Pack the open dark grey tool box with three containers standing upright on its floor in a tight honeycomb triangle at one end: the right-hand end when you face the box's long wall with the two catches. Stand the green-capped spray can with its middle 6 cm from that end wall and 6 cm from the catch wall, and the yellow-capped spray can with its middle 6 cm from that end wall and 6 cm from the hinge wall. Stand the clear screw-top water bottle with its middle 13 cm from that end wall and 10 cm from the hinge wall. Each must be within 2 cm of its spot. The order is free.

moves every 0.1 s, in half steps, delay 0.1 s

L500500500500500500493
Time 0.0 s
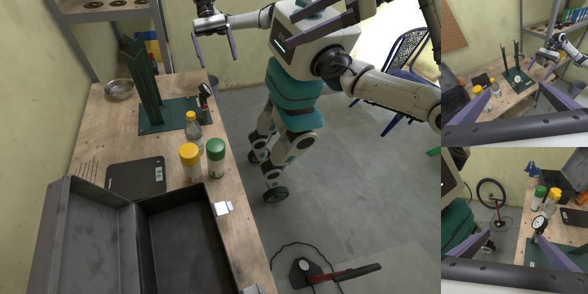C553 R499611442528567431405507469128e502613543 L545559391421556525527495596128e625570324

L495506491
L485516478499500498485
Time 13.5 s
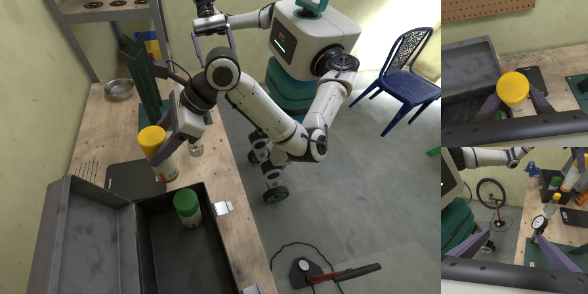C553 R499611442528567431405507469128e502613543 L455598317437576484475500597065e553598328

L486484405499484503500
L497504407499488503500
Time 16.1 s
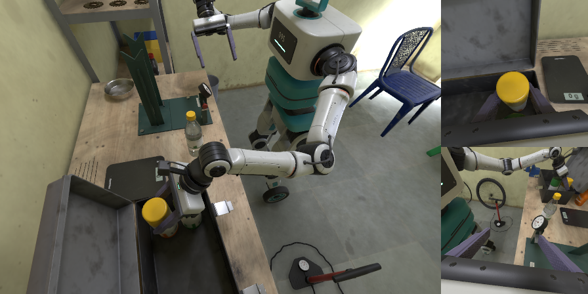C553 R499611442528567431405507469128e502613543 L454639293438575477465500594065e564614326

hold
hold
hold
L501500502
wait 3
L500502500500500500510
L500502500500500500509
hold
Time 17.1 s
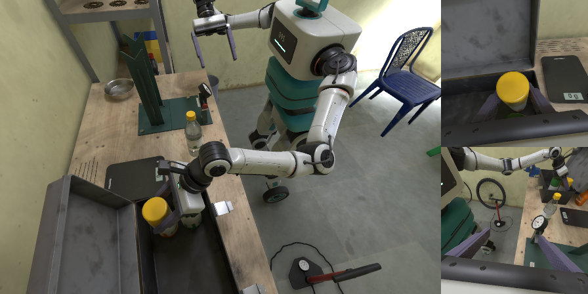C553 R499611442528567431405507469128e502613543 L454639293438575477465500594065e564614326

hold
hold
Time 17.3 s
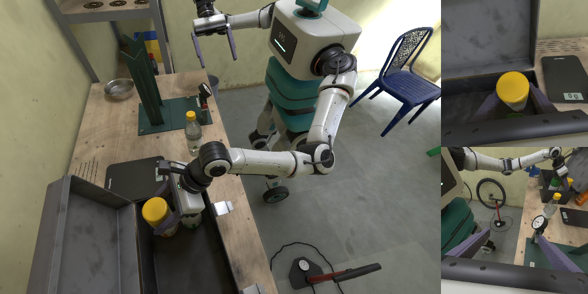C553 R499611442528567431405507469128e502613543 L454639293438575477465500594075e564614326

hold
L503492501
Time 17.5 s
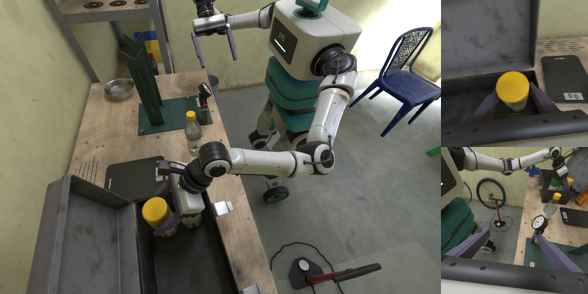C553 R499611442528567431405507469128e502613543 L454639293438575477465500594075e565614326

L507476502
L512458504
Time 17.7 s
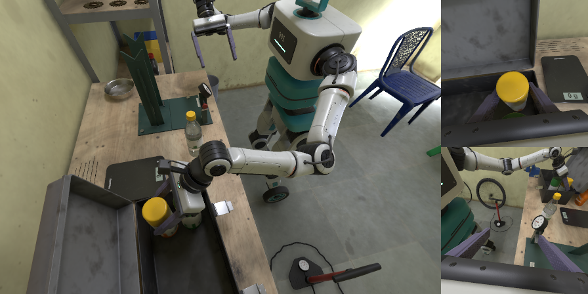C553 R499611442528567431405507469128e502613543 L455637293438575477465500594074e565614325

L518442508
L526428514
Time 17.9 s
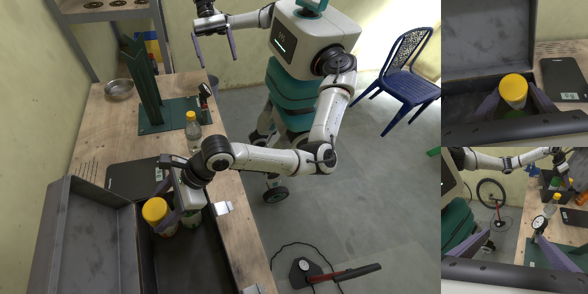C553 R499611442528567431405507469128e502613543 L458628294438575477465500594074e565611325

L536416521
L543414531500502500506
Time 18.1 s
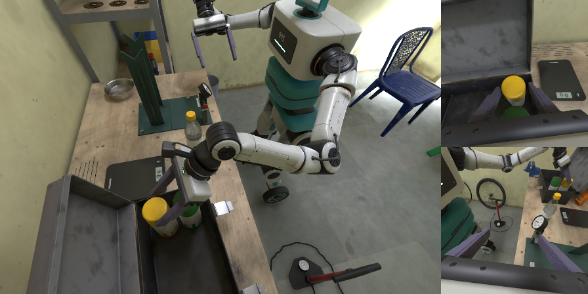C553 R499611442528567431405507469128e502613543 L461621296438575476465500594074e567608323

L548420542500504500500
L554432553501506502500
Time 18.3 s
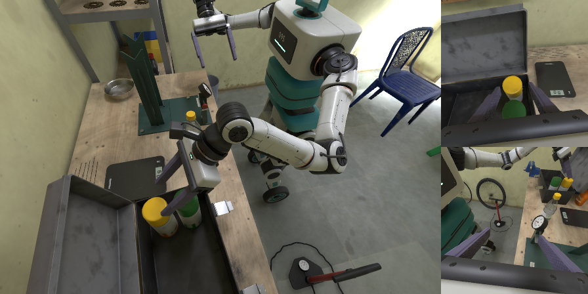C553 R499611442528567431405507469128e502613543 L466612301437574477466500594074e569606321

L558444564501508502500e534494487
L559458574500512500500
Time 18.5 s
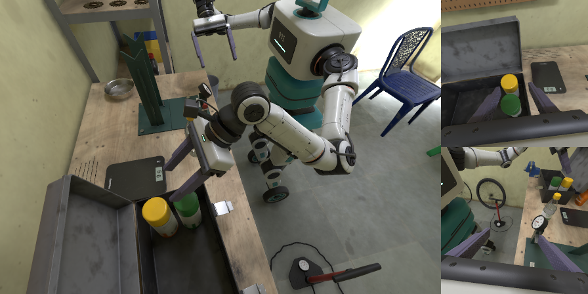C553 R499611442528567431405507469128e502613543 L473605307435573479469500595080e573605320

L556466582500512500500
L553470585501512502500
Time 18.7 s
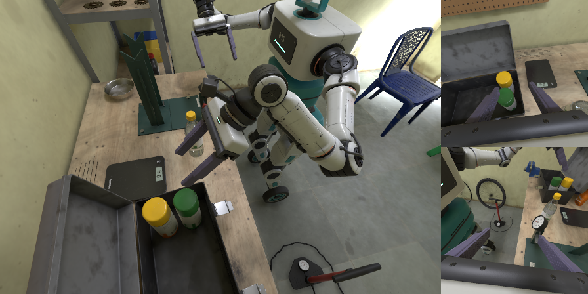C553 R499611442528567431405507469128e502613543 L479601316434573481473501596080e577604319

L548472589501514502500
L543476593503514501500
